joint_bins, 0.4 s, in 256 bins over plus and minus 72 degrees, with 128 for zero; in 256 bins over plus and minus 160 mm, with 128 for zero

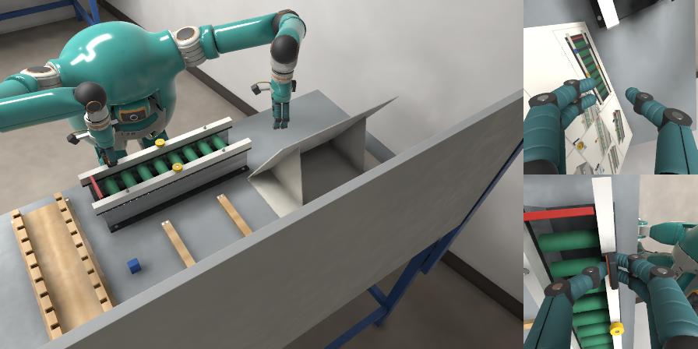R joints 130 76 -77 131 -58 88 84, 333 -150 134, -11 1 -99, -99 2 11, 2, tips 0 -10 144, 12 9 146, -12 10 145. L joints 116 88 -65 102 -71 106 -159, 475 320 184, 0 0 -100, -92 40 0, 36, tips 0 27 146, 12 -26 146, -12 -26 146. Torso joints 387. Base. Camera 1206 -263 984, -53 39 -75, 55 84 5

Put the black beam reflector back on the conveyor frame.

130 128 130 126 132 131 128 0 128 128 128 128 128 128 128 128 128 128 128 128 129 128 128 128 74 128 128 128 128 128 128 128 128 128 128 128 128 128
